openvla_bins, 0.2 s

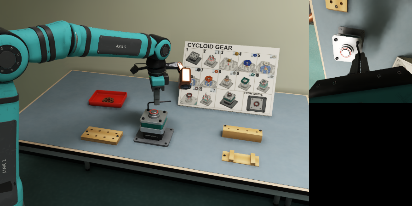R 9 -7 1258, 1 87 50, -10 -50 86, 4. Camera 749, -1 -87 -49

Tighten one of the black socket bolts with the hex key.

128 129 127 127 136 132 1
